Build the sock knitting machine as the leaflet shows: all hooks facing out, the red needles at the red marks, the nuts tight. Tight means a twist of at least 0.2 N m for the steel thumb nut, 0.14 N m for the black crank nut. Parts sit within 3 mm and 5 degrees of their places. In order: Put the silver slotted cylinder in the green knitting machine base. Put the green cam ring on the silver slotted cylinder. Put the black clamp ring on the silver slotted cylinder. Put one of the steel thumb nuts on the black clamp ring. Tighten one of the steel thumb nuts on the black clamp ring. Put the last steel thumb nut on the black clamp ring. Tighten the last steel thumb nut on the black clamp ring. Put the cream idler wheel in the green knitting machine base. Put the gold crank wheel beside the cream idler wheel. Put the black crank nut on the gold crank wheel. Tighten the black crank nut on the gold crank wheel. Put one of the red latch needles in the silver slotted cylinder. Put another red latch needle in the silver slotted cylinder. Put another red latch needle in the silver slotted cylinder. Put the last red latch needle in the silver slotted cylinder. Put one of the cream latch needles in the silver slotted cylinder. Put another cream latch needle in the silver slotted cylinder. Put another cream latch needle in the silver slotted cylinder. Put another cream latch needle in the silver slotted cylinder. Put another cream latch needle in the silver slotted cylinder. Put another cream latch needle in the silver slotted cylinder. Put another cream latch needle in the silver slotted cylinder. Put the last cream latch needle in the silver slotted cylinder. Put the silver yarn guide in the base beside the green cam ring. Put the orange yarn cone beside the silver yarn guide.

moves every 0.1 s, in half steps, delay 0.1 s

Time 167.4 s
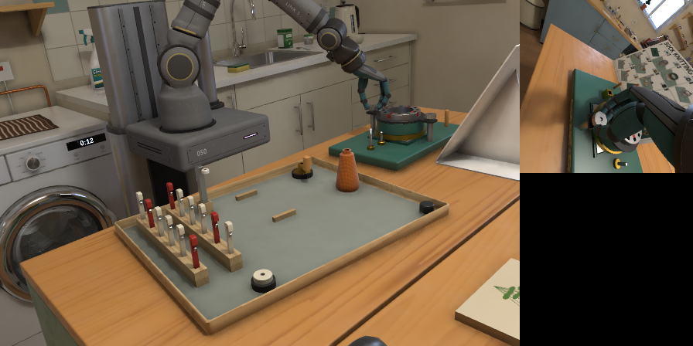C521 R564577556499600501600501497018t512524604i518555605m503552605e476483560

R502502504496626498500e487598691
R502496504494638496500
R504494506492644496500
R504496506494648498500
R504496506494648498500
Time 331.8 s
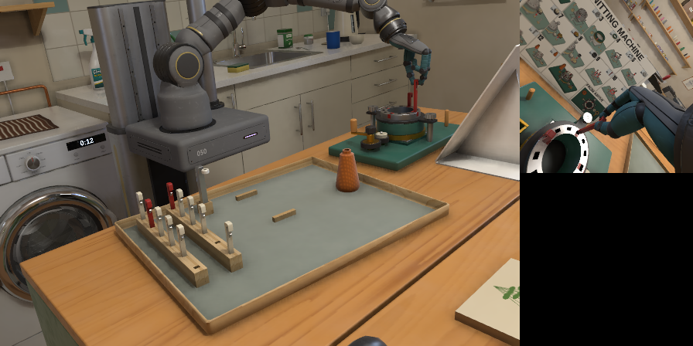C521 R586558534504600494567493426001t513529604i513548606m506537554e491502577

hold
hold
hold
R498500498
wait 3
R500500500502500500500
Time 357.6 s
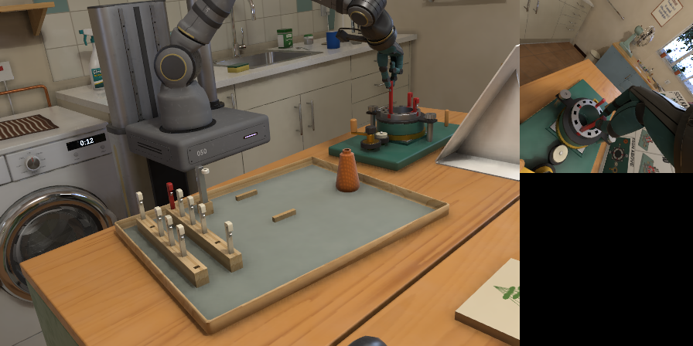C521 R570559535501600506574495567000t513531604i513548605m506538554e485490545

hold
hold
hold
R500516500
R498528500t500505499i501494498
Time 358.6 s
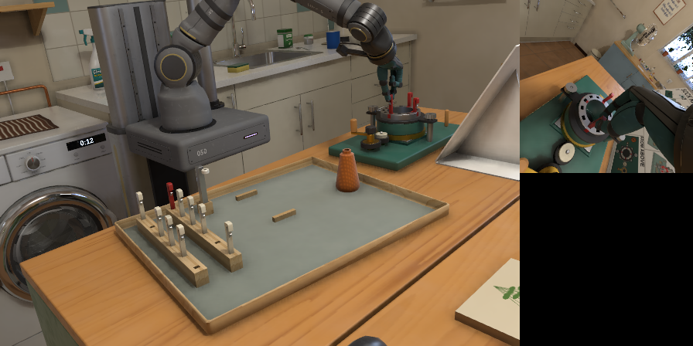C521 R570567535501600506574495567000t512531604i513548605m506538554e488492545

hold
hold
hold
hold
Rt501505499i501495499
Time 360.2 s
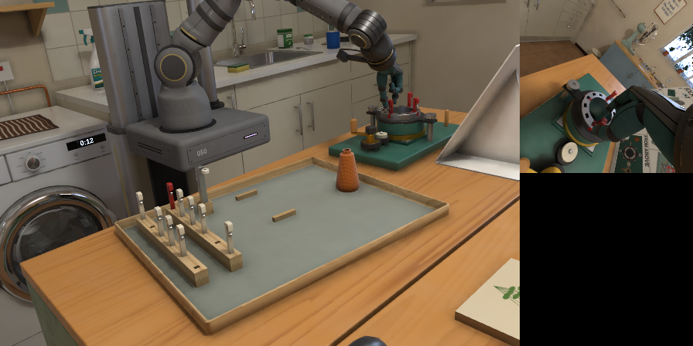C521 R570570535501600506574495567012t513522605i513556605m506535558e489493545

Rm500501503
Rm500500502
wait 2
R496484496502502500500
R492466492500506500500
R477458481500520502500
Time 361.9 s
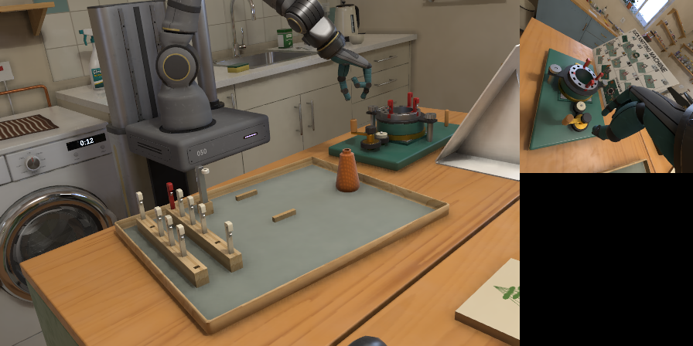C521 R545560519501600506600499495012t512522605i513556605m505536562e460475549

R440500459498572504500
R444500461500570502500
R444502459500572502500
R441500457498576504500i500501500
R439500453496580504500
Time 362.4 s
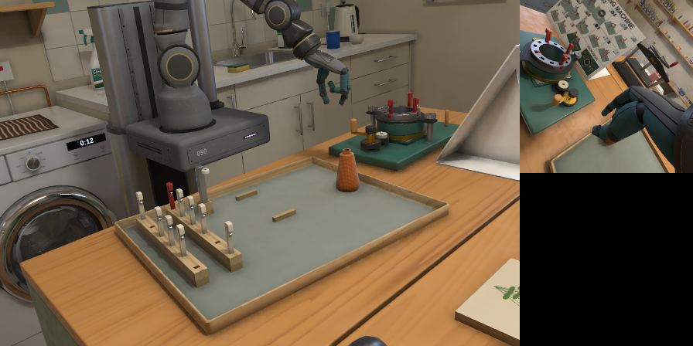C521 R532560512501600506585503448012t512522605i513556605m505536562e447473547

R439498451496582504500
R437498449496584504500
R437498451498584504500
R437500453498584504500
R439502455498584504500
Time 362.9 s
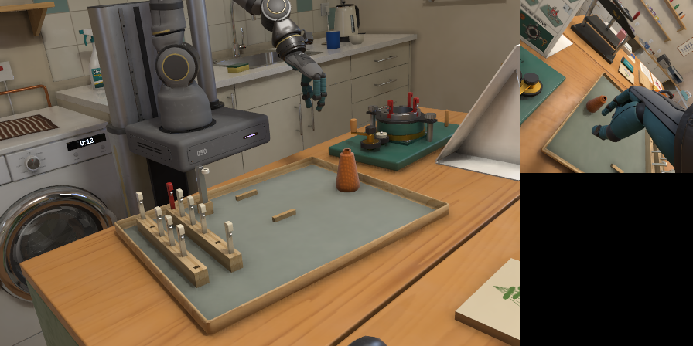C521 R520560503501600505546504411013t512522605i513557605m505536562e442473548

R439502457498584504500
R440502459498582504500
R438500459498582504500
R438500457498582504500
R438502457498582504500
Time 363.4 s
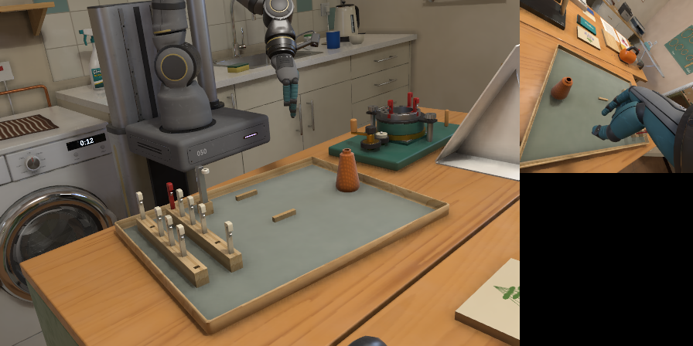C521 R508560495502600504493504400013t512522605i513557605m505536562e445473548

R438504459498582504500t500499500
R438506459500582504500
R438504459500582504500
R438504457500582502500
R437502455498582502500
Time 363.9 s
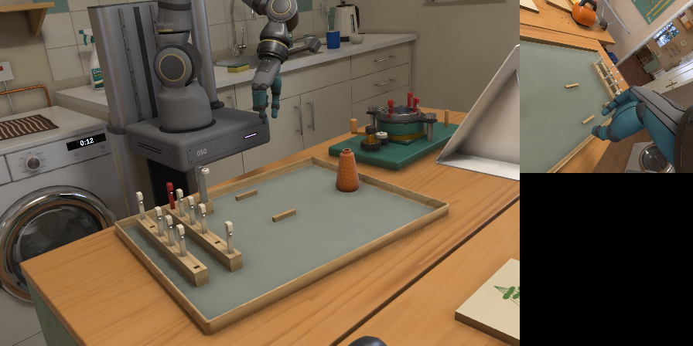C521 R496560487501600503441503419013t512521605i513557605m505536562e452474547

R437502455498582502500
R437502455498582504500
R436504458500580504500e553518475
R434506458500580502500
R431508456500580502500
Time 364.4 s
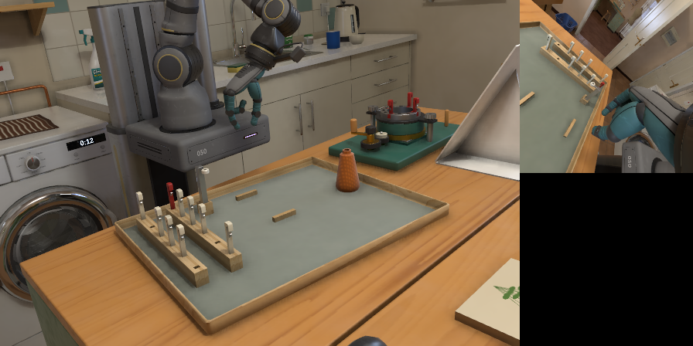C521 R484560479501600502407501463013t512521605i513557605m505536562e461476542

R431510454498582502500
R429512452498582502500
R427514450498582502500
R423516450498582502500
R419520448498582500500
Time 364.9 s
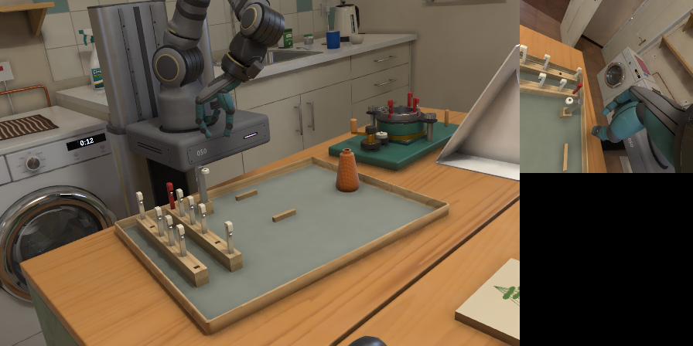C521 R470562470500600501401500517013t512521605i513557605m505536562e470482534

R419526444498580500500
R417534445500580500500
R419546444500578500500
R429554454500568500500
R450558467498552500500
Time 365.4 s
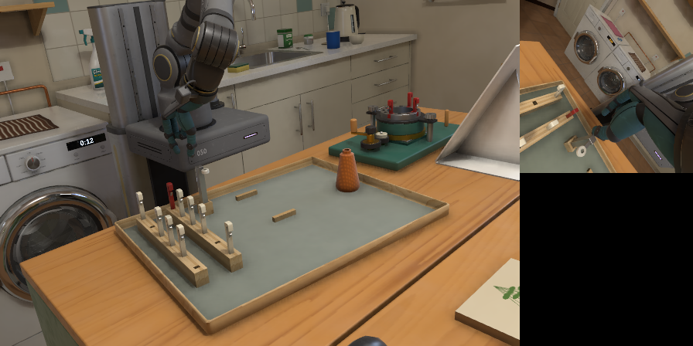C521 R454567460500600500425500566013t512521605i513557605m505536562e473492518

R471548480498532500500
R487532491
hold
hold
hold
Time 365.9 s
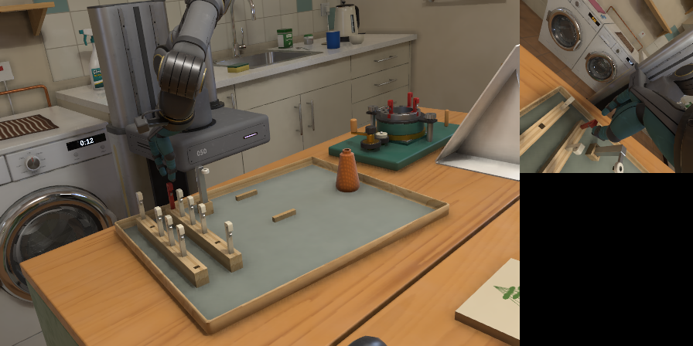C521 R448575456500600500442500582013t512521605i513557605m505536562e472499508

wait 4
R500512500500502500500
R502524502500504502500
R502532502
R502532500
hold
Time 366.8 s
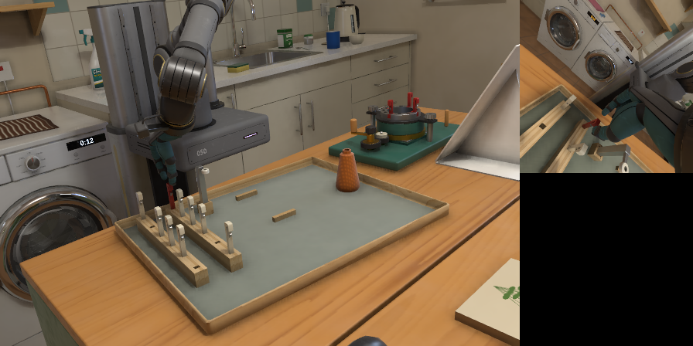C521 R448577456499600500443500582013t512521605i513557605m505536562e472500508

hold
R500506500
Rt501504500i500497500
Rt500506500i500495500
Rt500506500i500495500
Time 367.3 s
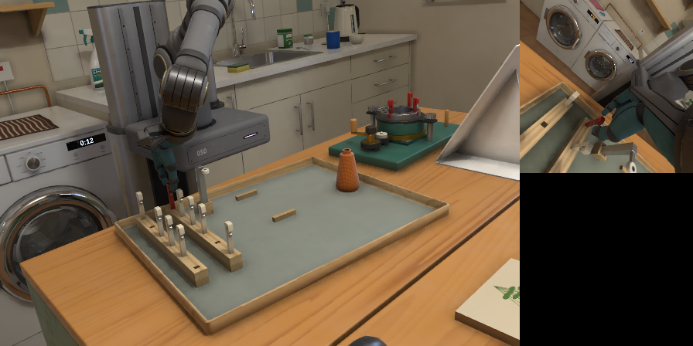C521 R448580456499600500444500583013t512521605i513557605m505536562e473501507

Rt500505500i500495500
Rt500505500i500495500
Rt500505500i500495500
hold
Rt501504498i501495498
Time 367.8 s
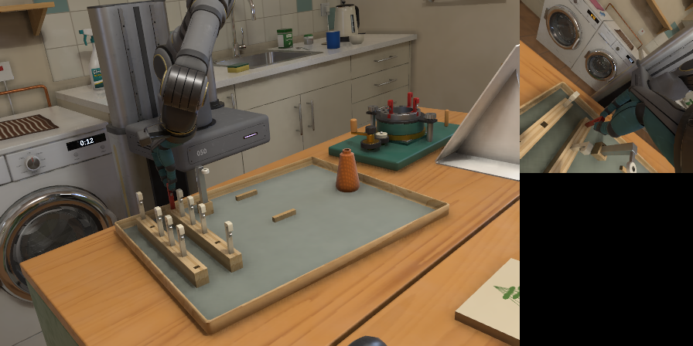C521 R448580456499600500444500583002t513529605i513550606m505536562e473501507

Rt501508497i502491497m500500498
Rt501511496i502489496m500500497
hold
Rt501512496i501489496m500500497
Rm500500497
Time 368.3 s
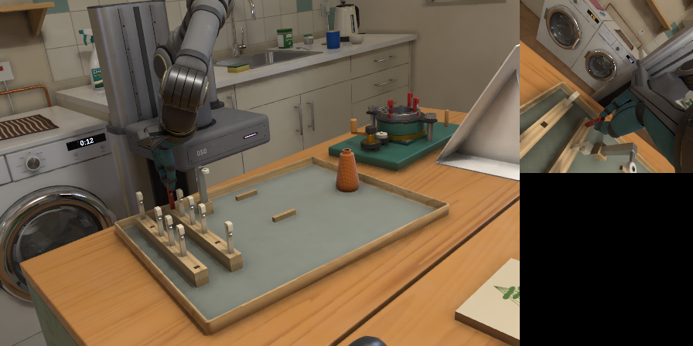C521 R448580456499600500444500583001t513529604i514549605m505536560e473501507

hold
hold
R500482500t501510497i502490497m500500497
R500460500t501509497i501491497
R500438498500496500500i501492497
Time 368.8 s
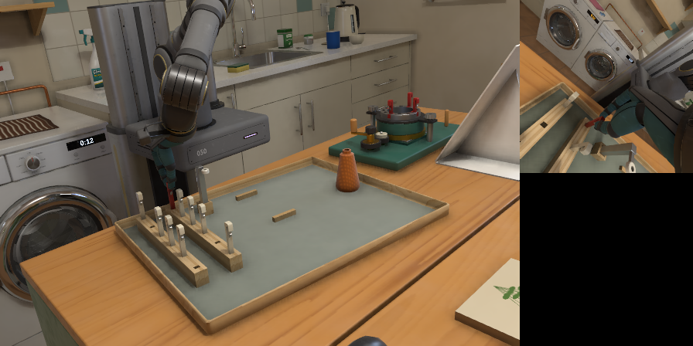C521 R448579456499600500444500583001t513530604i513549606m505537556e473501507

R502422500500492500500t501508497m500501498
R510404505500478500500t501508498
R523390517500464500500
R540390532502450500500i501493498
R557402547502444500500t501508498
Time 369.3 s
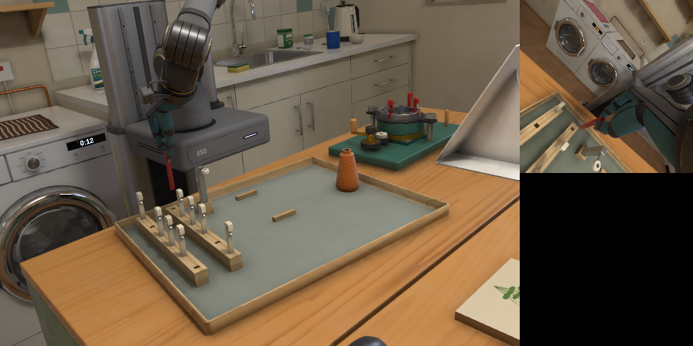C521 R450561457499600499434500575001t513529605i513549605m505538553e471494513

R573430560502438500500
R588458571500436500500
R597480581500430500500t501507498m500500501
R605492584500426500500
R605498584500422500500
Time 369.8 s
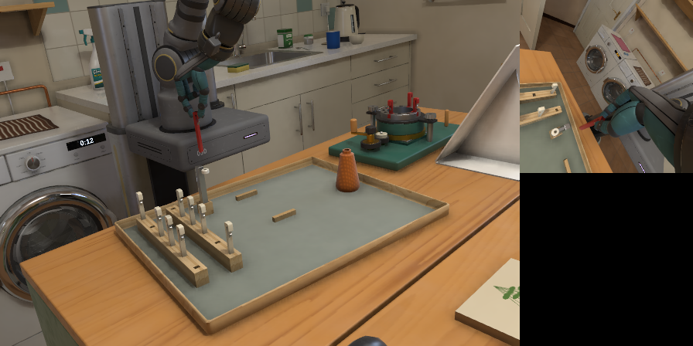C521 R466550469500600499409500541001t513530605i513550606m505538554e468482531

R605502582500420500500
R603504580500420500500
R601506580502420500500
R599506581500420500500
R597506579500418500500
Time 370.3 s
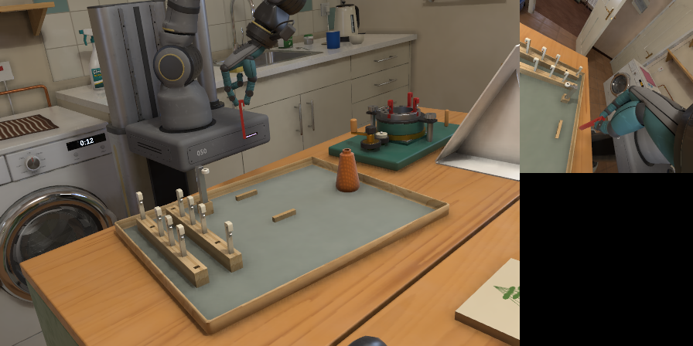C521 R486550485500600499401500488001t513530605i513550606m505538554e461476543

R597504579500418500500
R596502577500418500500
R594500575500420500500
R594500575500420500500
R594502575500420500500
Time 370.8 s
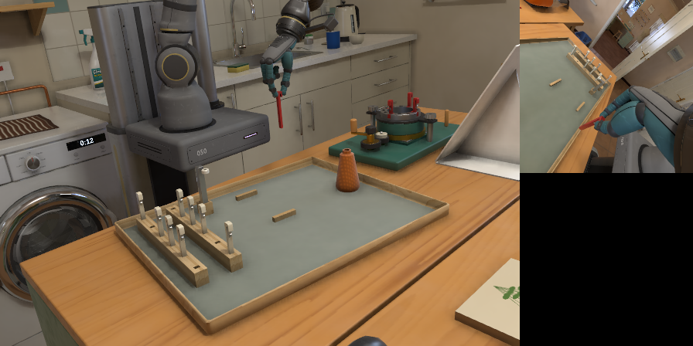C521 R505550500500600498422499438001t513530605i513550606m505538554e457475548

R596502577500418500500
R599502579500418500500
R599500579500418500500
R601500578500420500500
R601500578500420500500
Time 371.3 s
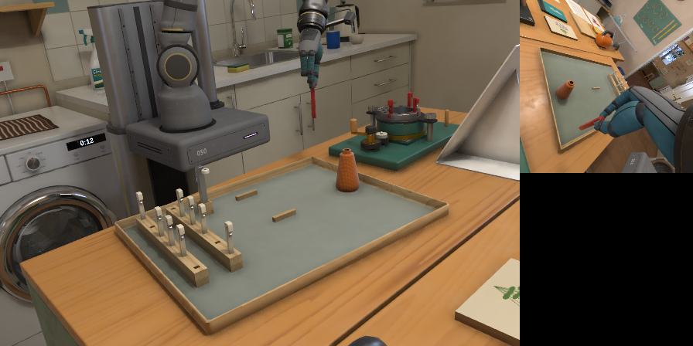C521 R524550515500600498466499406001t513530605i513550606m505538554e458475551

R603500582500420498500
R607500584500418500500
R611498588498420498500
R615498592498420500500
R617502594498424500500
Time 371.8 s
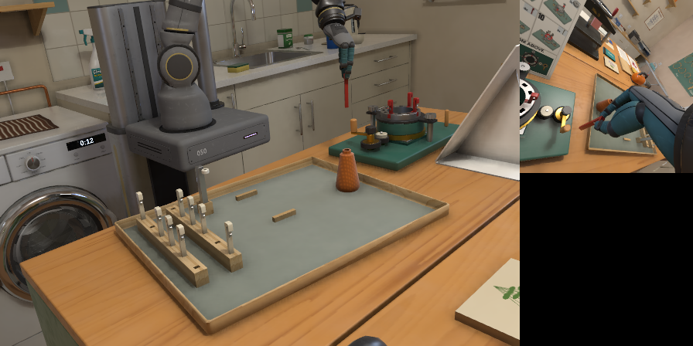C521 R545549531501600498519498402001t513530605i513550606m505538554e463476554

R615506592500428500500
R609516586500434500500
R598528575500444498500
R573540556500458498500
R546546533500472498500
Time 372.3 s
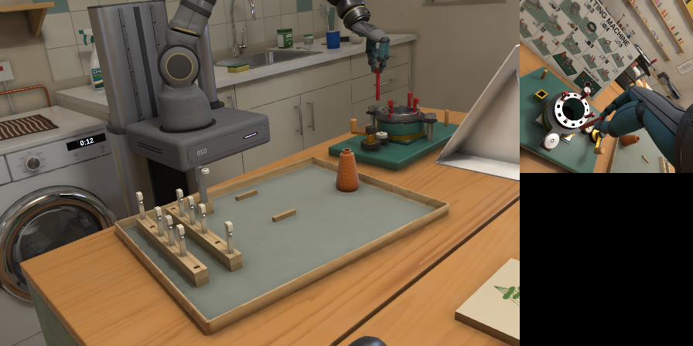C521 R566552547501600497560498420001t513530605i513550606m505538554e473481558

R523538515
hold
hold
hold
R498502498502500500500
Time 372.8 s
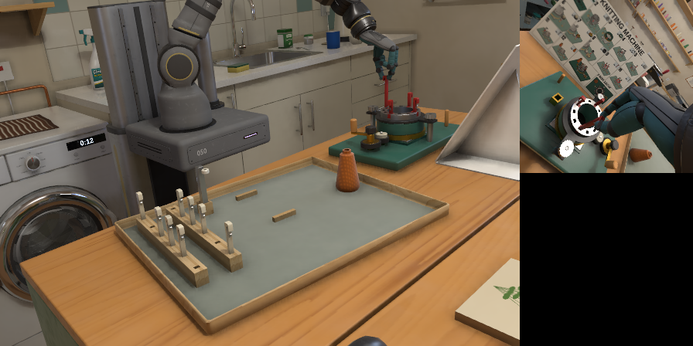C521 R571557550501600497567497426001t513530605i513550606m505538554e478484559

hold
hold
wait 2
R500502496500500498500
R500504494
hold
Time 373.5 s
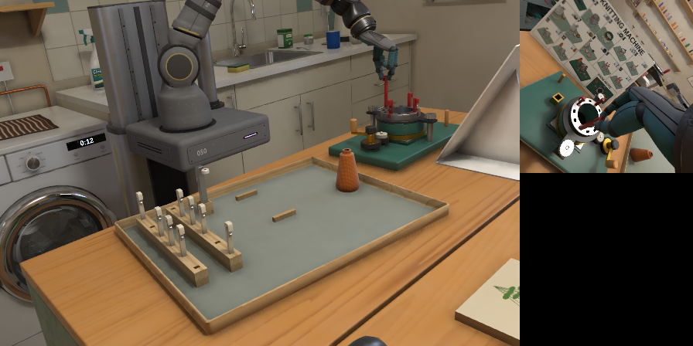C521 R571557550502600498567498426001t513530605i513550606m505538554e477483558

R500504496
R500510498
R500516498
R500516498
hold
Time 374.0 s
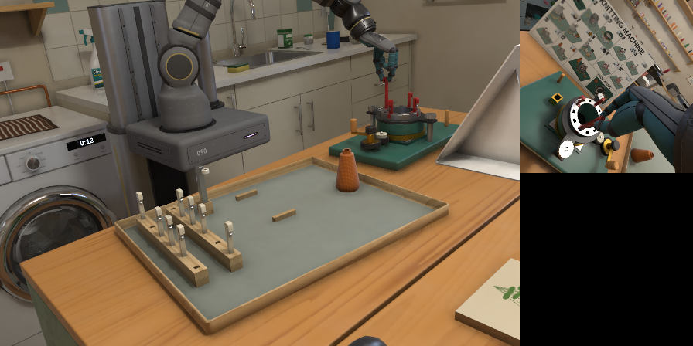C521 R571558550502600498567497426001t513530605i513550606m505538554e478483558

hold
hold
hold
R498516500
R498532498
R498544498
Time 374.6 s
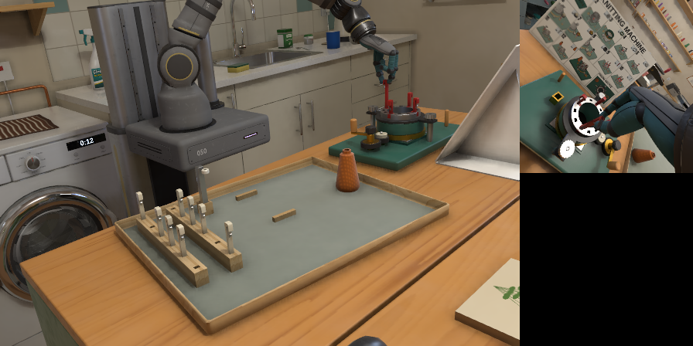C521 R571559550502600498567497426001t513530605i513550606m505538554e478484559

R500548498
R498544500
R498540500
R498528500
hold
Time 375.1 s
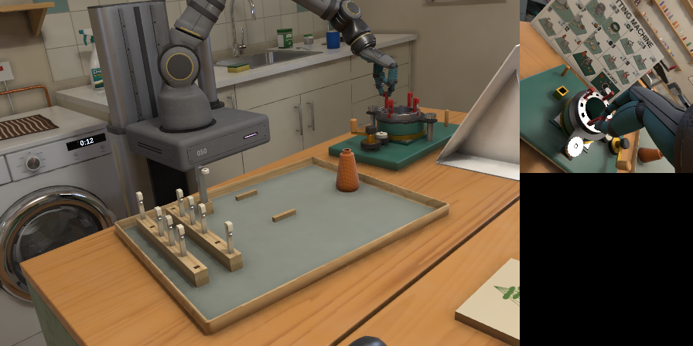C521 R570568550502600498567497426001t513530605i513550606m505538554e481486560

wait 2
Rt500505498i501494498
Rt500502500i500498500
Rt500499500i500501500
Rt500499500i500502500
Rt500498500i500502500
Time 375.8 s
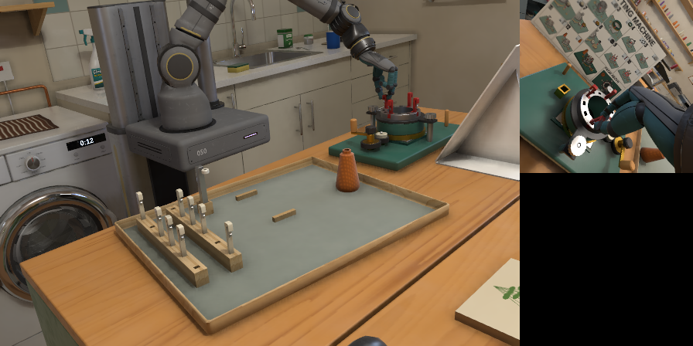C521 R570569550502600498567497426003t513528605i513551606m505538554e481486560

Rt500498500i499502500
Rt500494500i499505500m500500501
Ri500505500m500499504
Rm500500504
Rm500499505
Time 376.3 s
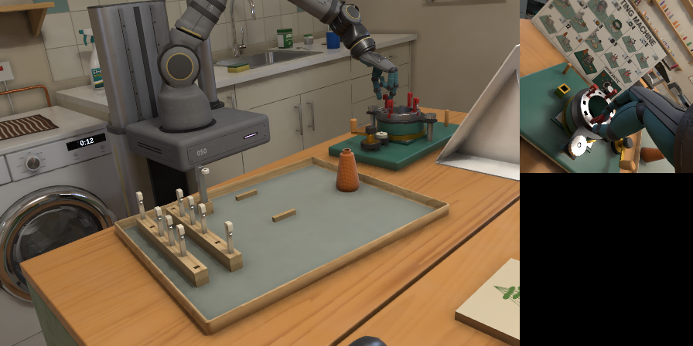C521 R570569550502600498567497426011t513523605i513556606m505537556e481486560

Rm500500504
Rm500499503
Rm500500502
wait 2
R496484496m500500501
R492470492500504500500
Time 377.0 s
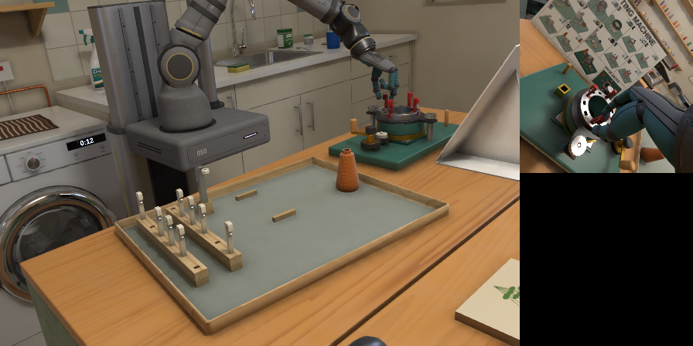C521 R570569550502600498567497426012t513522605i513557606m506536562e481486560

R481466483500510500500
R466474468502520500500
R443484447502534500500
R422488428502548500500
R403490413502560500500
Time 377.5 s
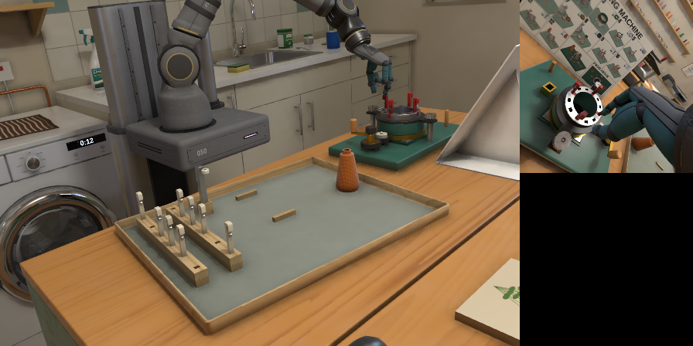C521 R564564545502600499558497419012t513522605i513557606m506536562e477483559

R394492404500570500500
R390494404500576500500
R393496406502580500500
R395498408502582500500
R399500410502584500500
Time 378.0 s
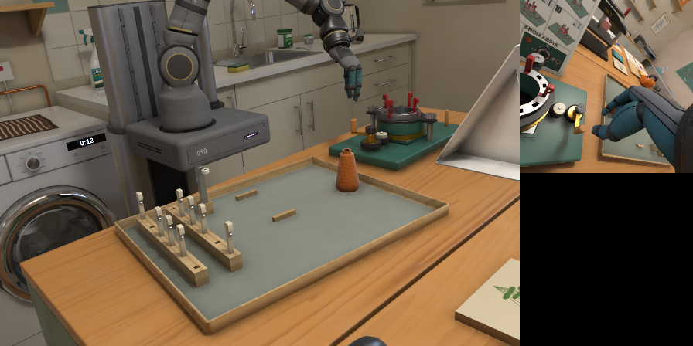C521 R544562527503600499515498401012t513522605i513557606m506536562e469478556

R405502413502584502500
R409500415502584502500
R413500417502582502500
R413502417500582502500t500499500
R413504419500582502500
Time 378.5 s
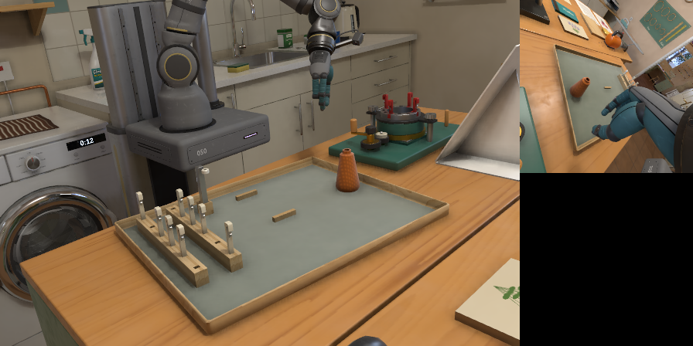C521 R526562511502600499460500408012t513522605i513557606m506536562e466477552

R413504419500582500500
R413504419502582500500
R413502419502582500500e519510481
R413502421502582500500
R413500421500580500500
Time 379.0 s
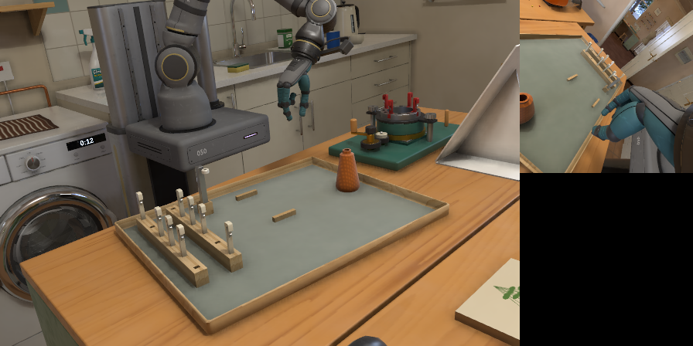C521 R509562495502600499418501443013t513521605i513557606m506536562e468478548

R414500423500580502500
R413500421500580502500
R413500421502582500500
R413502419502582500500
R409504417502580500500
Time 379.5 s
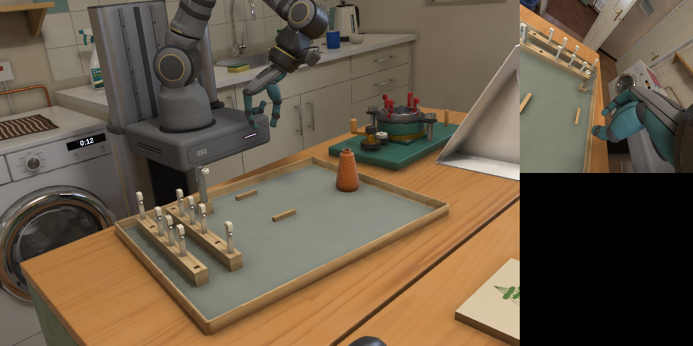C521 R492562480501600499400501494013t513521605i513557606m506536562e473481542

R405508415500580500500
R399512412500580500500
R395516408500580500500
R392524404500580500500
R392530404500576502500
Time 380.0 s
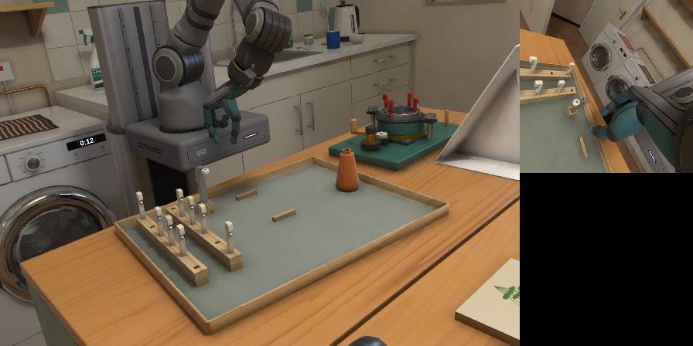C521 R473564464501600500412501547013t513521605i513557606m506536562e478489527

R399540410500570502500
R409548419500560500500
R432554440500544500500
R456554462500530500500
R479540481
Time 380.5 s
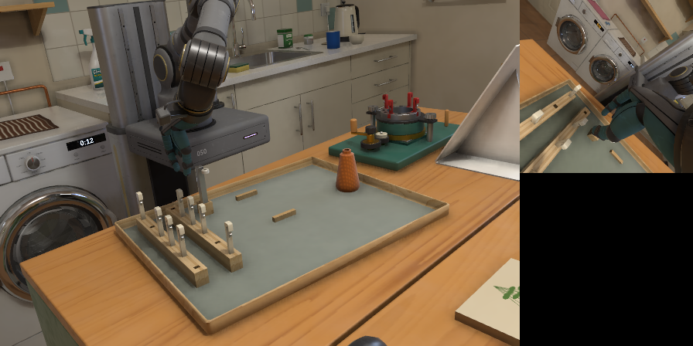C521 R456571448500600500439499579013t513521605i513557606m506536562e474504506

R492524492498508500500
hold
hold
hold
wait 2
R500512500
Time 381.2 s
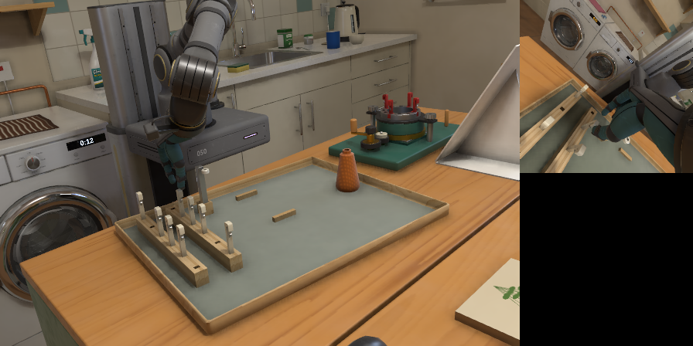C521 R454575447499600500443500582013t513521605i513557606m506536562e472508502

R502522502
R502530502
R502530500
R500524500
hold
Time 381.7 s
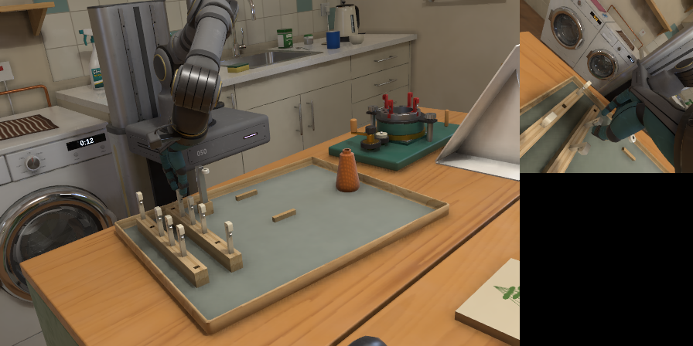C521 R454579447499600500443500582013t513521605i513557606m506536562e473509502

hold
Rt500504500i500496500
Rt500506500i500493500
hold
Rt500505500i501493500
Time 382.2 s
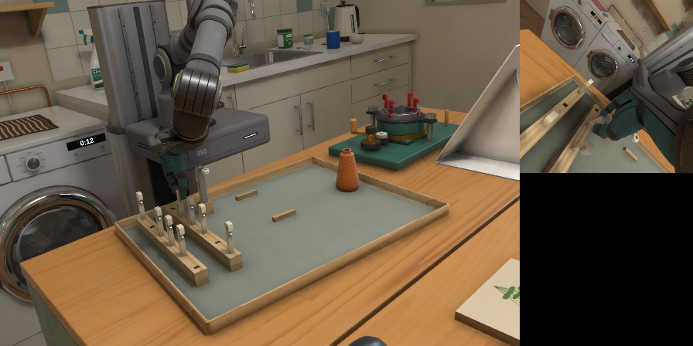C521 R454580447499600500443500582007t513525605i513553606m506536562e473509501

Rt500505500i501493500
Rt500505500i501493500
Rt500504499i500495498
Rt501508497i501491496m500500498
Rt502513495i502489495m500500497
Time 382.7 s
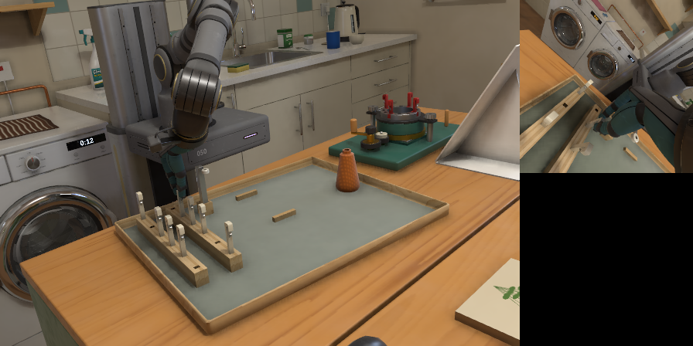C521 R454580447499600500443500582002t512527605i513547606m506536562e473509502

hold
Rm500500497
Rt501511496m500500497
hold
Rm500500497
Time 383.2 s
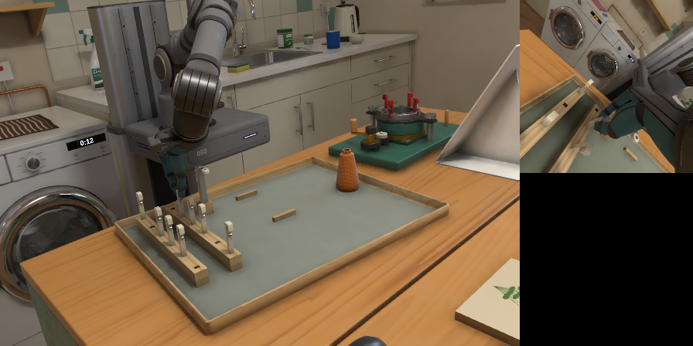C521 R454580447499600500443500582001t513528604i514548606m506536558e473509501

hold
hold
R502480500t501510497i501490496m500500498
R502458500502498498500t501509498i501491497
R502434498502494498500i501492497m500501498
R502418500500488500500t500508498
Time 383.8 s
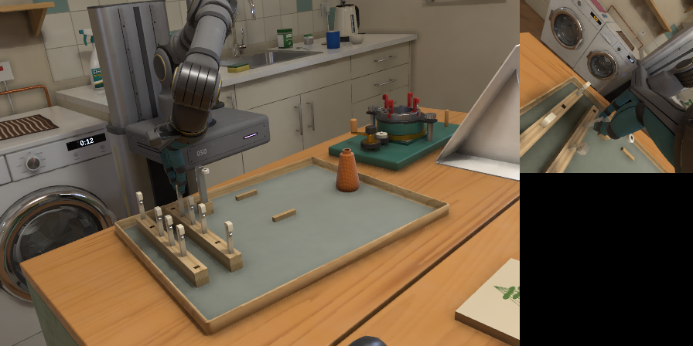C521 R454577447500600500443500582002t513528604i513548606m506537554e473509502

R508400502500472500500
R516384505500452500500
R531376512500436500500t501507498i501493498
R543382518500428500500
R557410523500428500500
